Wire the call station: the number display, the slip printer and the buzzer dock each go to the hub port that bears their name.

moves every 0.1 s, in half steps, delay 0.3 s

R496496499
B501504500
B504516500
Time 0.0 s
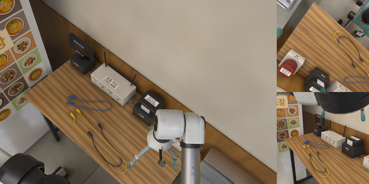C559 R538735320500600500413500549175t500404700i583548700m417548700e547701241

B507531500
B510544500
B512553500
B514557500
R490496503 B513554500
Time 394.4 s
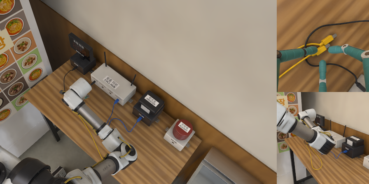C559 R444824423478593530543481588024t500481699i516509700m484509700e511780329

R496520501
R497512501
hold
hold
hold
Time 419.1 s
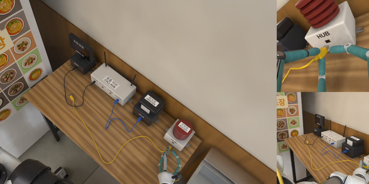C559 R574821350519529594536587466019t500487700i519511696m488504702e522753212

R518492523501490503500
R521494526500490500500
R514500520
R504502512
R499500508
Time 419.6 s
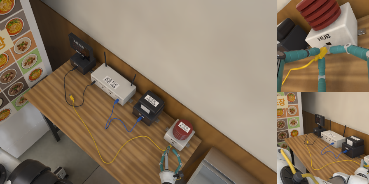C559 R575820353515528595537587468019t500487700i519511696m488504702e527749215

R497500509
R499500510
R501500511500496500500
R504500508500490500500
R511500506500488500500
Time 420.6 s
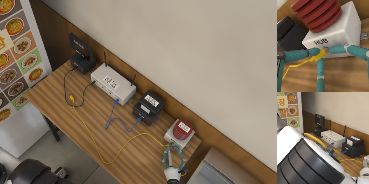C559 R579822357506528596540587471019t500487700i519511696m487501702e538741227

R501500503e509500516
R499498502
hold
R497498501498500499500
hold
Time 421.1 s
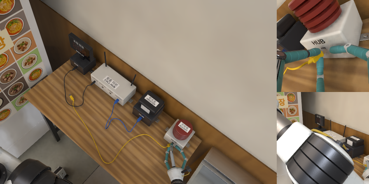C559 R580823357502528596541587474018t500488700i519511696m488500701e541739231

Rm506504498
Rm507507498
Rm508506498
Ri501501501m509501497
Ri503502502m507495497
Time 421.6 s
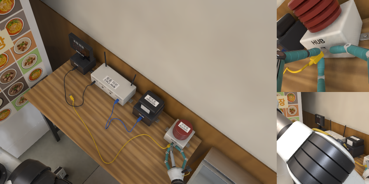C559 R580824357501529596541587473018t500489699i519511696m489508701e541739231

Ri504502502m505488496
hold
hold
Ri502501500m497493500
Ri503502501m496492501
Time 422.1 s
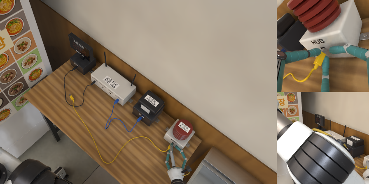C559 R580824357502529596541587473016t500488700i518511696m494509699e541739231

R495494496i504502501m497491501
R489492490i506503501m501489499
R481486481i507503502m507489497
R474480470i505502501m510491496
R468472464
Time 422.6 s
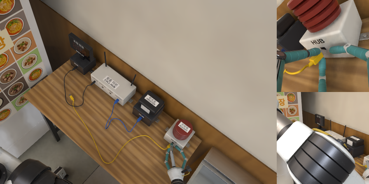C559 R580823357502529596541587473021t500488700i520512696m486505702e541738231

R462460462
R460452463
R461448466
R468454470
R479468480
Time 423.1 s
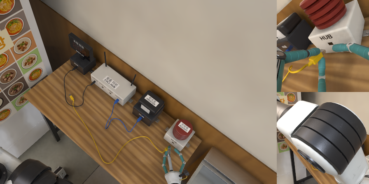C559 R575819351502529596541587473024t500487700i525514697m488505702e544726233

hold
hold
R496496499
hold
hold
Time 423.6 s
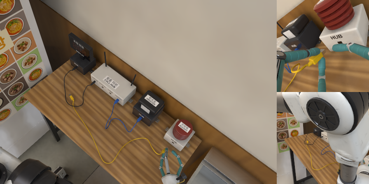C559 R570812346502529596541587473024t500487700i525514697m488505702e546710238

hold
Re499514491
R496498499
Re496520482
Re494524479
Re492526474
Re488528473
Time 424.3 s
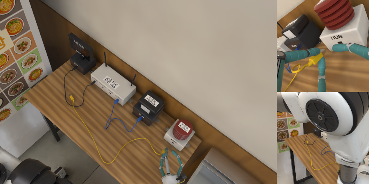C559 R570812346502529596541587473024t500487700i525514697m488505702e546710238

Re485530470
Re481532468
R496498499e479534470
Re475534473
Re474534476
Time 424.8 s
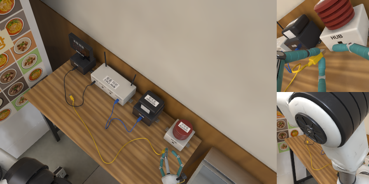C559 R570813346501529596541587473024t500487700i525514697m488505702e544713233

Re474530483
Re474526489
Re477520494
Re479516499
Re482512504
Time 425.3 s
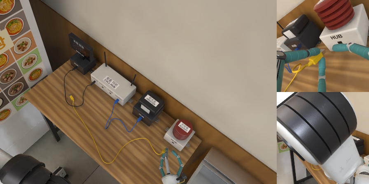C559 R570813346501529596541587473024t500487700i525514697m488505702e538719227

Re485508508
R496494501e489506509
Re491504508
R498494499e493502508
hold
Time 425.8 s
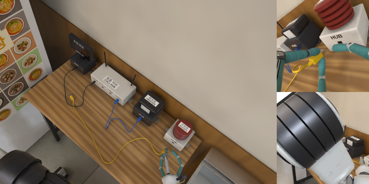C559 R570813346501529596541587473024t500487700i525514697m488505702e535721227

hold
hold
hold
R491496501496494486500
R487496502493486472500
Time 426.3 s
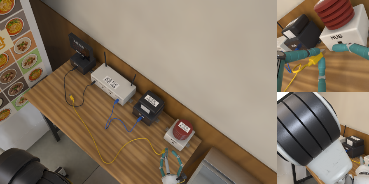C559 R570813346501529596541587473024t500487700i525514697m488505702e534721228

R486496504490480461500
R486496504489478458500
R486498504487478458500
R484496503487478458500
R482496502487478458500
R484496503488478456500
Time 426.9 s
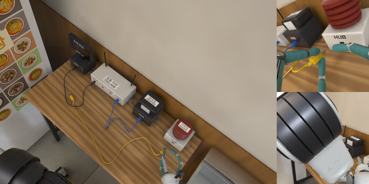C559 R568813347498534594559577473024t500487700i525514697m488505702e535719228

R482496502488478456500
R482498502488478456500
R480496502487478458500
R480498504487478458500
R480496504489478458500
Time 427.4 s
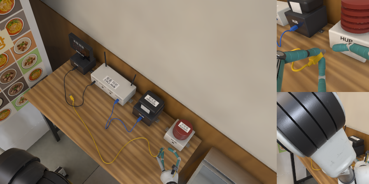C559 R565814348496544590583552478024t500487700i525514697m488505702e535715227

R480498504489478458500
R480498504489478458500
R479496506487480458500
R479498506488480456500
R478498503488478456500
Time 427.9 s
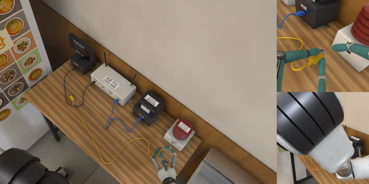C559 R562815348497553585597523489024t500487700i525514697m488505702e535714225

R480500504488478456500
R480500504487478458500
R479500506489478458500
R479500506489478458500
R480500504489478458500
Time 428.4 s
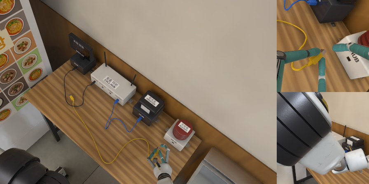C559 R559816349502561580600491504024t500487700i525514697m488505702e531717222

R480500504488480460500
R485498501491486470500
hold
hold
hold
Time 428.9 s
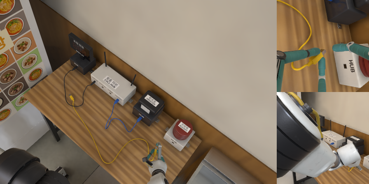C559 R556817350509566575591464521024t500487700i525514697m488505702e528721220

hold
hold
hold
Re487512494
Re478522490
Re470532488
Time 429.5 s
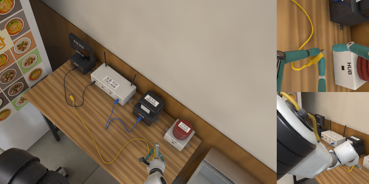C559 R555817350511567574587458525024t500487700i525514697m488505702e527723220

Re468534487
Re464540488
Re457548490
Re448556491
Re441564495
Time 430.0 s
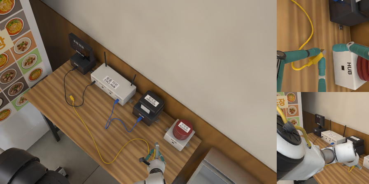C559 R555817350511566574587458525024t500487700i525514697m488505702e521729217

Re432572502
Re421580509
Re413588519
Re405594531
Re402594545
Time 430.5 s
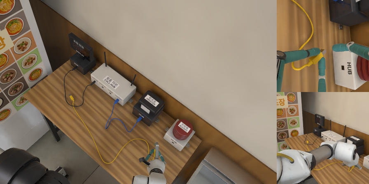C559 R555817350511566574587458525024t500487700i525514697m488505702e507744217

Re425570542
hold
hold
hold
hold
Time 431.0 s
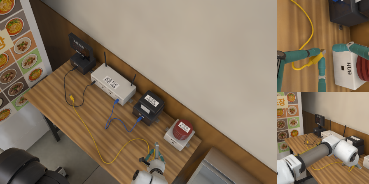C559 R555817350511566574587458525024t500487700i525514697m488505702e491759223

hold
R499500497500502500500
R512510489503512497500
R526524479506524496500
R537536477508534494500
R541542478508536494500
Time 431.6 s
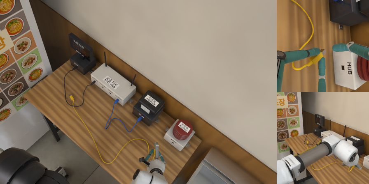C559 R555817349512566574587458524024t500487700i525514697m488505702e489761224

R537542491508532494500
R528538503506526496500
R521530511
R516520514
R509512510
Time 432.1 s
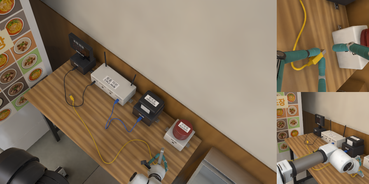C559 R565826346531561573589454501024t500487700i525514697m488505702e475769231

R504504506
hold
hold
hold
hold
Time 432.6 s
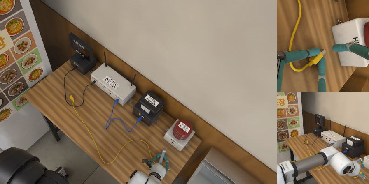C559 R568829348534561572589454498024t500487700i525514697m488505702e474771235

hold
R500498500
hold
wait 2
Rt500504499i496498499m504500498
Rt500501500i499499500m501500500
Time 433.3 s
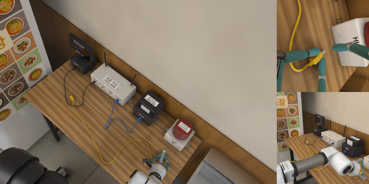C559 R568829348534561572589454498024t500487700i525514697m488505702e475771235

Rt500499500i501501500m499500500
Rt500498500i504502501m499499500
Rt500497500m499499500
Rt500497500i503502500m498500500
Rt500493500i506503500m495503499
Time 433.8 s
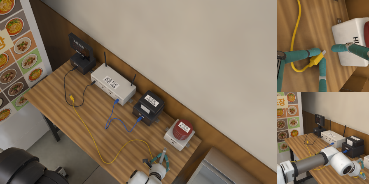C559 R568829348534561572589453498024t500487700i524513697m487506702e475771235

Rt500491499i506504501m492506498
Rm493506498
Rt500497500i501501501m497504499
Ri498499501
Ri497498501m501500500
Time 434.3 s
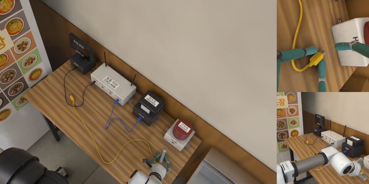C559 R568829348534561572588453498039t500478700i531518698m482509701e475771235

Ri496498501
Ri497498500
Ri496498500
Ri496498500
Ri496498500
